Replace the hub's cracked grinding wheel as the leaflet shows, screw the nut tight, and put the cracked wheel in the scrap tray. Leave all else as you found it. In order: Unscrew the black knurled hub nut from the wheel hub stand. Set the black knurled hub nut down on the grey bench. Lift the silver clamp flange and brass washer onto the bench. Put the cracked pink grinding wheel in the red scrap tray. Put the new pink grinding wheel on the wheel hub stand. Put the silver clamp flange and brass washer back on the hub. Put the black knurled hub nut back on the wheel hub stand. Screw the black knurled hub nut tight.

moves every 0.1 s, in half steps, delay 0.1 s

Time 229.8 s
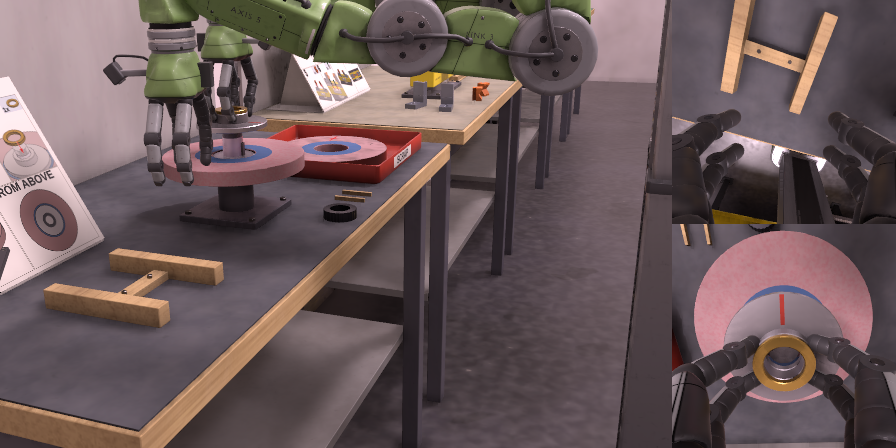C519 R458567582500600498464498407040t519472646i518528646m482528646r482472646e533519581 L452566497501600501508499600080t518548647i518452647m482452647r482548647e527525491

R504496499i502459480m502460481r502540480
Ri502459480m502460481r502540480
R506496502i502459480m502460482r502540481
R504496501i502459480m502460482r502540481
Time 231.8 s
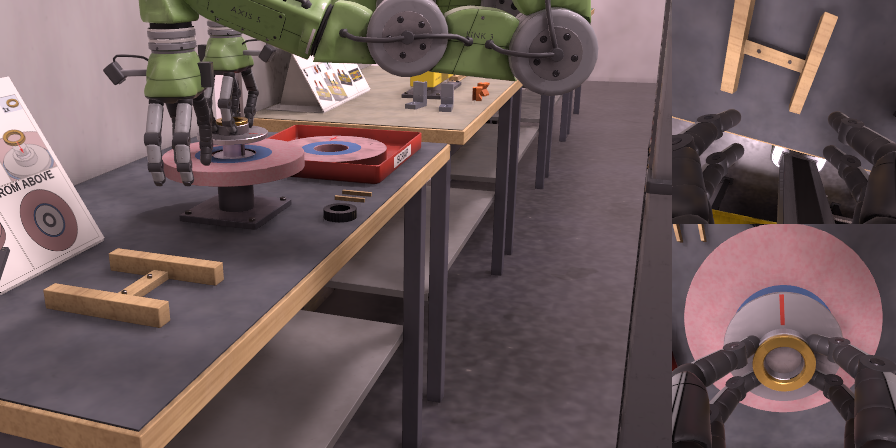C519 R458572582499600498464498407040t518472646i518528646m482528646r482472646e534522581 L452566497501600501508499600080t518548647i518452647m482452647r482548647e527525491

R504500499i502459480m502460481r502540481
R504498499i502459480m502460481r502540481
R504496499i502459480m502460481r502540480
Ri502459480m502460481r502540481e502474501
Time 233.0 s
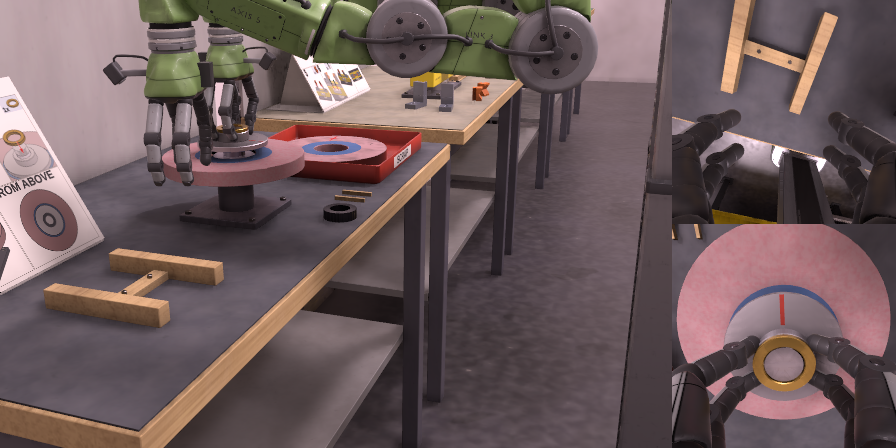C519 R458575582500600498464498407040t518472646i518528646m482528646r482472646e535522581 L452566497501600501508499600080t518548647i518452647m482452647r482548647e527525491

R504496499i502459480m502460481r502540481
R504496499i502459480m502460481r502540481
R504496499i502459480m502460481r502540481
R506496500i502459480m502460482r502540481
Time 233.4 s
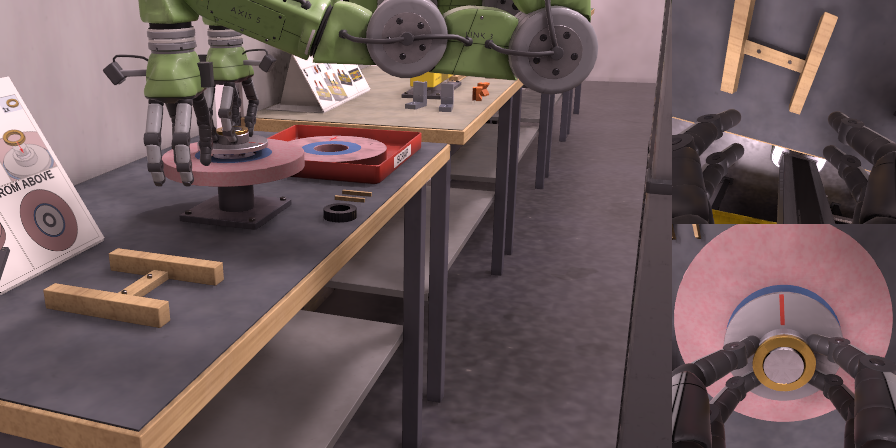C519 R458576582500600498464498407040t518472646i518528646m482528646r482472646e534522581 L452566497501600501508499600080t518548647i518452647m482452647r482548647e527525491

R504496499i502459480m502460482r502540481
R504498499i502459480m502460481r502540481
Ri502459480m502460481r502540481
R506496500i502459480m502460481r502540481
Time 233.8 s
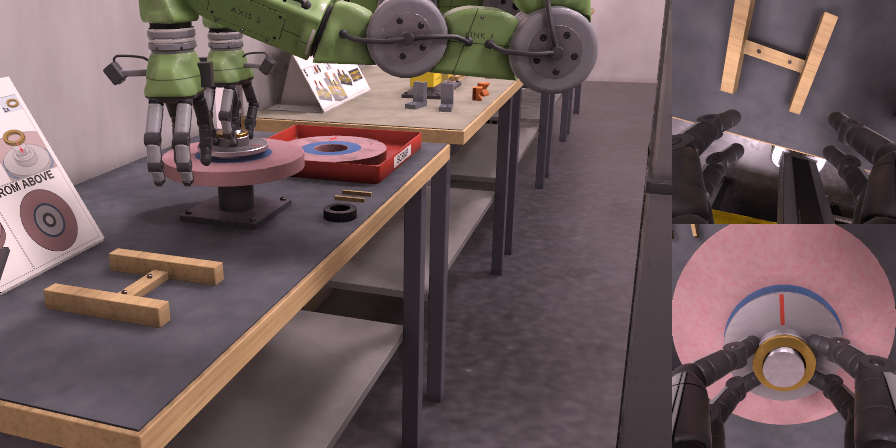C519 R457577582500600498464498407040t518472646i518528646m482528646r482472646e534523581 L452566497501600501508499600080t518548647i518452647m482452647r482548647e527525491

R506496500i502459480m502460482r502540481
R504496499i502459480m502460482r502540481
R504496499i502459480m502460481r502540481
R506496500i502459480m502460481r502540481
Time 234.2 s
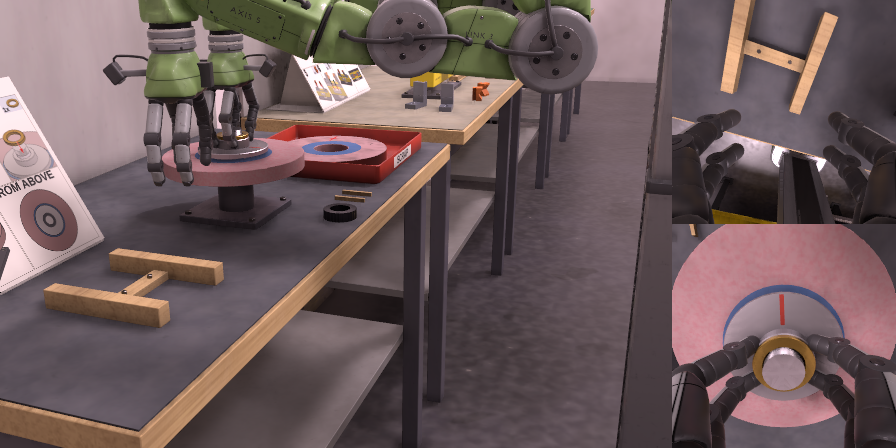C519 R457578582500600498464498407040t518472646i518528646m482528646r482472646e535523581 L452566497501600501508499600080t518548647i518452647m482452647r482548647e527525491

R506496500i502459480m502460482r502540481
R504496499i502459480m502460482r502540481
R504496499i502459480m502460482r502540481
R504496499i502459480m502460482r502540481
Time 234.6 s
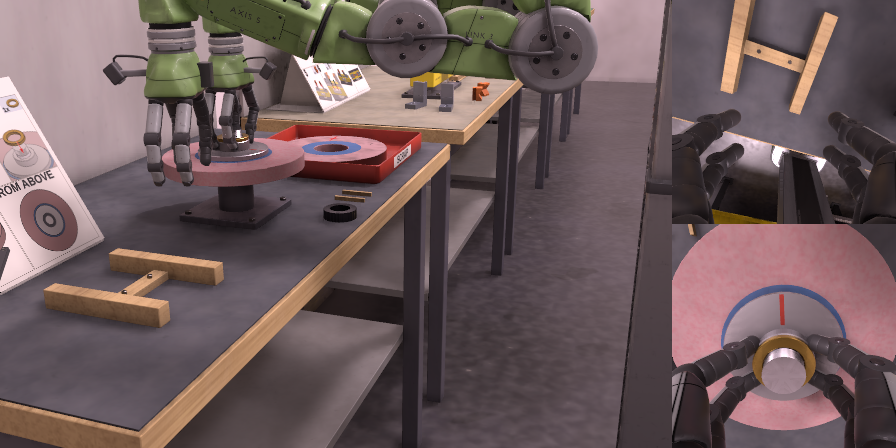C519 R457579582500600498464498407040t518472646i518528646m482528646r482472646e535524581 L452566497501600501508499600080t518548647i518452647m482452647r482548647e527525491

R506496500i502459480m502460482r502540481
R506498500i502459480m502460481r502540481
R506500500i502459480m502460481r502540481
R504492499i502459480m502460481r502540481
Ri502459480m502460482r502540481
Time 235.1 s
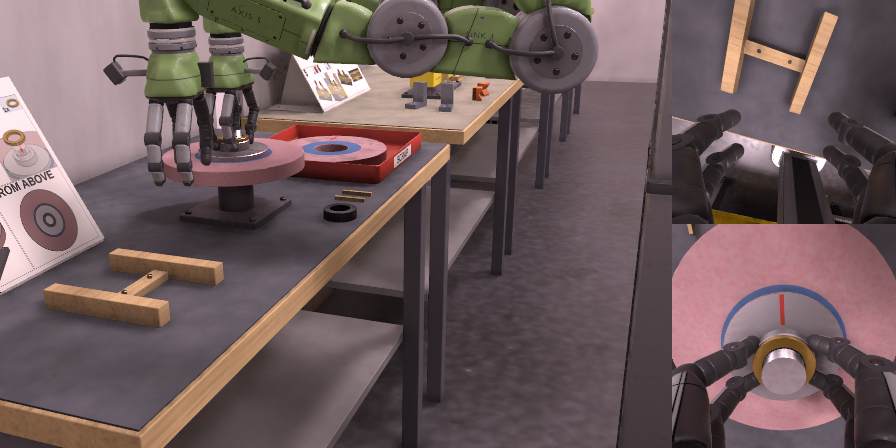C519 R458579582500600498464498407040t518472646i518528646m482528646r482472646e535524581 L452566497501600501508499600080t518548647i518452647m482452647r482548647e527525491

Ri502459480m502460482r502540481
Ri502459480m502460482r502540481
Ri502459480m502460482r502540481
Ri502459480m502460482r502540481
Ri502459480m502460482r502540481
R506494500i502459480m502460482r502540481
R506496500i502459480m502460482r502540481
R506498500i502459480m502460482r502540481
R506500500i502459480m502460482r502540481
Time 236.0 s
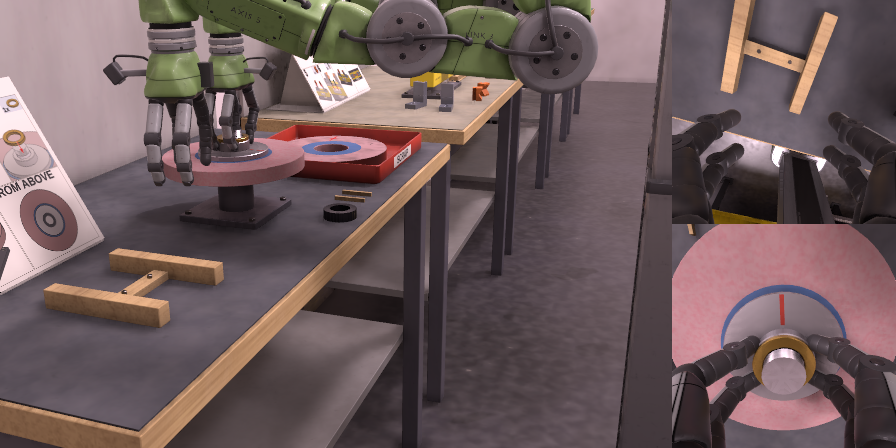C519 R458579582499600498464498407040t518472646i518528646m482528646r482472646e535524581 L452566497501600501508499600080t518548647i518452647m482452647r482548647e527525491

Ri502459480m502460482r502540481
Ri502459480m502460482r502540481
Ri502459480m502460482r502540481
Ri502459480m502460482r502540481
Ri502459480m502460482r502540481
R506498500i502459480m502460482r502540481
R506502500t500526490i501462483m501463484r501537484
Rt500512497i501481495m501482495r501518495
R506500500t499500500i500500501m500500501r500500501
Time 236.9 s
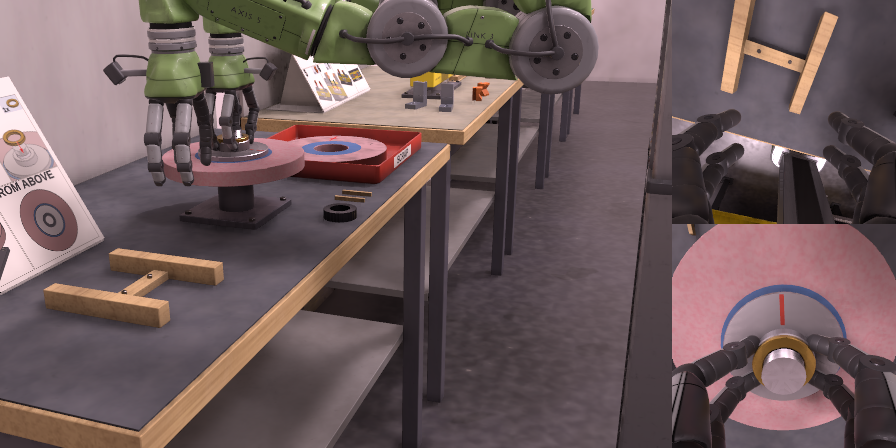C519 R458579582499600498464498407040t519472646i518528646m482528646r482472646e535524581 L452566497501600501508499600080t518548647i518452647m482452647r482548647e527525491

Rt500499500i500501500m500501500r500499500
Rt500499500i500501500m500501500r500499500
Rt500499499i500501499m500501499r500499499
Rt500497500i500503500m500503500r500498500
Rt500489500i500510500m500511500r500490500
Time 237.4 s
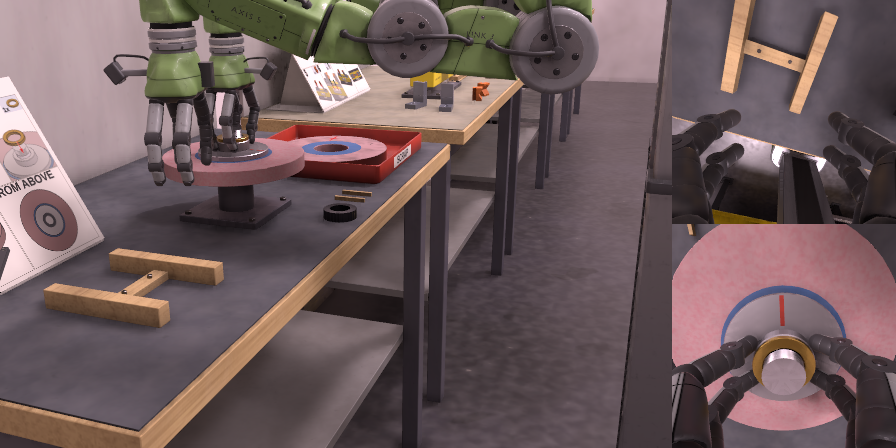C519 R458579582499600498464498407046t519469646i518531646m482531647r482469646e535524581 L452566497501600501508499600080t518548647i518452647m482452647r482548647e527525491

Rt500491501m500512500r500488500
Rm500509500r500488500
Rm500502500r500492500
Rr500495500
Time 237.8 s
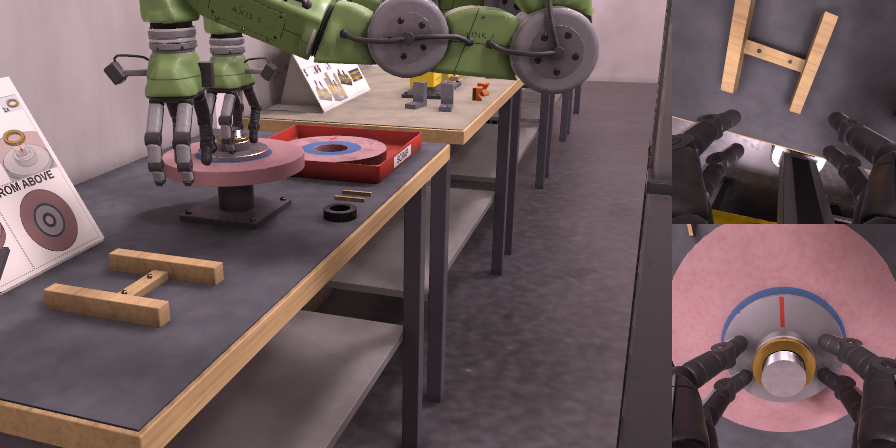C519 R458579582500600498464498407065t519459646i518540646m482542647r482457646e535524581 L452566497501600501508499600080t518548647i518452647m482452647r482548647e527525491

hold
R502496501r500499500
R504490501m500499500r500503500
R504490501r500505500
